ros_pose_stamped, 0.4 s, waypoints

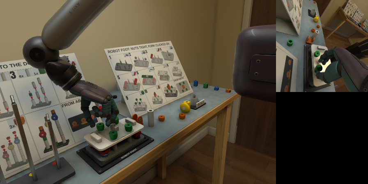R 492 160 84, 1 0 -100, -51 -86 -1, 28, tips 15 25 125, 24 68 125, 6 68 125, -10 40 66, -22 39 59. Base. Camera 52 398 329, 71 -63 -31, -68 -73 -6
pose: {position: {x: 0.4923, y: 0.1605, z: 0.0837}, orientation: {x: -0.964, y: 0.265, z: -0.005, w: 0.001}}
gripper: {position: 0.0282}
thumb: {thumb_x: 0.0145, thumb_y: 0.0250, thumb_z: 0.1247}
index: {index_x: 0.0236, index_y: 0.0683, index_z: 0.1254}
middle: {middle_x: 0.0062, middle_y: 0.0680, middle_z: 0.1249}
ring: {ring_x: -0.0099, ring_y: 0.0402, ring_z: 0.0660}
little: {little_x: -0.0216, little_y: 0.0392, little_z: 0.0594}
base: {forward: 0.0000, left: 0.0000, turn_left: 0.000}

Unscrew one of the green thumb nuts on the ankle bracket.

pose: {position: {x: 0.4927, y: 0.1615, z: 0.0770}, orientation: {x: -0.731, y: 0.682, z: 0.000, w: 0.001}}
gripper: {position: 0.0275}
thumb: {thumb_x: 0.0147, thumb_y: 0.0253, thumb_z: 0.1247}
index: {index_x: 0.0236, index_y: 0.0683, index_z: 0.1255}
middle: {middle_x: 0.0062, middle_y: 0.0676, middle_z: 0.1250}
ring: {ring_x: -0.0099, ring_y: 0.0402, ring_z: 0.0656}
little: {little_x: -0.0214, little_y: 0.0392, little_z: 0.0595}
